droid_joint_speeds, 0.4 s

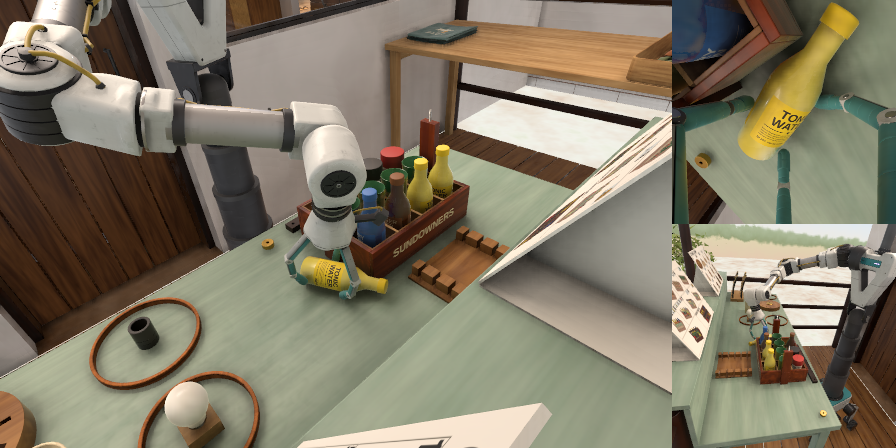R joints 61 51 -83 92 87 -79 120, 497 -288 31, -24 16 -96, 12 -97 -19, 75, tips 0 -44 200, 38 22 200, -38 22 200. Torso joints 494. Base. Camera 819 -732 566, -44 67 -60, 87 48 -9

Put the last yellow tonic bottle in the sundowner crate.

[0.00, 0.00, 0.00, 0.00, 0.00, 0.00, 0.00, 0.83, 0.000, 0.042, -0.012, -0.056, -0.032, -0.015, 0.054, -0.032, -0.015, 0.000, 0.000, 0.000, 0.000]
